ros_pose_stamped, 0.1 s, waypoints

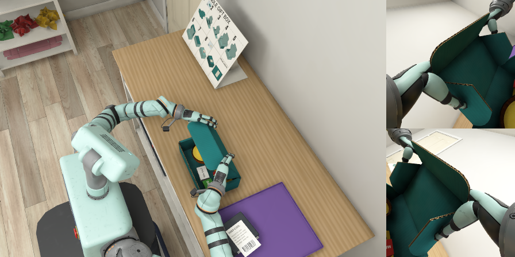R 527 -30 1027, 63 41 -66, 47 47 74, 73, tips 9 -5 105, 18 82 106, 4 79 105. L 532 160 1026, 60 -45 -66, -45 50 -74, 72, tips 12 2 105, 18 -84 105, 3 -83 105. Base. Camera 161 -500 2202, 23 49 -84, 91 -41 1
right_pose: {position: {x: 0.5269, y: -0.0300, z: 1.0270}, orientation: {x: 0.379, y: 0.829, z: 0.347, w: 0.224}}
right_gripper: {position: 0.0732}
right_thumb: {thumb_x: 0.0095, thumb_y: -0.0052, thumb_z: 0.1046}
right_index: {index_x: 0.0181, index_y: 0.0824, index_z: 0.1058}
right_middle: {middle_x: 0.0036, middle_y: 0.0788, middle_z: 0.1054}
left_pose: {position: {x: 0.5322, y: 0.1603, z: 1.0263}, orientation: {x: -0.353, y: 0.840, z: -0.354, w: 0.209}}
left_gripper: {position: 0.0724}
left_thumb: {thumb_x: 0.0122, thumb_y: 0.0018, thumb_z: 0.1048}
left_index: {index_x: 0.0180, index_y: -0.0836, index_z: 0.1055}
left_middle: {middle_x: 0.0030, middle_y: -0.0827, middle_z: 0.1053}
base: {forward: 0.0000, left: 0.0000, turn_left: 0.000}

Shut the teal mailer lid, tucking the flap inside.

right_pose: {position: {x: 0.5179, y: -0.0308, z: 1.0190}, orientation: {x: 0.364, y: 0.819, z: 0.379, w: 0.231}}
right_gripper: {position: 0.0737}
right_thumb: {thumb_x: 0.0126, thumb_y: -0.0055, thumb_z: 0.1047}
right_index: {index_x: 0.0179, index_y: 0.0831, index_z: 0.1058}
right_middle: {middle_x: 0.0036, middle_y: 0.0790, middle_z: 0.1054}
left_pose: {position: {x: 0.5237, y: 0.1612, z: 1.0187}, orientation: {x: -0.336, y: 0.830, z: -0.387, w: 0.217}}
left_gripper: {position: 0.0696}
left_thumb: {thumb_x: 0.0144, thumb_y: -0.0006, thumb_z: 0.1052}
left_index: {index_x: 0.0172, index_y: -0.0837, index_z: 0.1052}
left_middle: {middle_x: 0.0029, middle_y: -0.0826, middle_z: 0.1053}
base: {forward: 0.0002, left: 0.0003, turn_left: 0.000}
